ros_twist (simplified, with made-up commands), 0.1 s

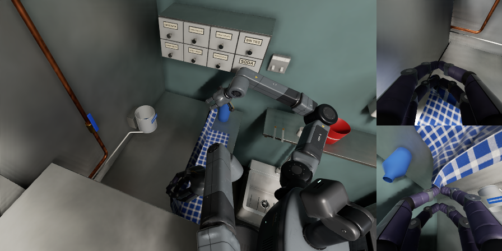R 521 -587 286, 49 -29 -82, 50 87 -1, 0, tips 22 -7 177, 22 11 177, -22 6 178, -22 -6 178. L 517 -26 290, 69 35 -63, 42 -90 -4, 0, tips 23 5 177, 22 -8 178, -22 -10 177, -22 9 177. Camera 364 235 1078, 22 -60 -77, -93 -36 1

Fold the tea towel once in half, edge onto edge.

right_twist: {linear: {x: 0.145, y: -0.005, z: -0.143}, angular: {x: 0.01, y: 0.07, z: 0.01}}
right_gripper: {position: 0.000}
right_thumb: {thumb_x: 0.000, thumb_y: 0.020, thumb_z: -0.020}
right_index: {index_x: 0.000, index_y: -0.030, index_z: -0.030}
right_middle: {middle_x: 0.000, middle_y: -0.040, middle_z: -0.030}
right_ring: {ring_x: 0.000, ring_y: 0.040, ring_z: -0.030}
left_twist: {linear: {x: 0.145, y: -0.002, z: -0.133}, angular: {x: 0.00, y: 0.00, z: 0.00}}
left_gripper: {position: 0.000}
left_thumb: {thumb_x: 0.000, thumb_y: 0.000, thumb_z: 0.000}
left_index: {index_x: 0.000, index_y: 0.000, index_z: 0.000}
left_middle: {middle_x: 0.000, middle_y: 0.000, middle_z: 0.000}
left_ring: {ring_x: 0.000, ring_y: 0.000, ring_z: 0.000}
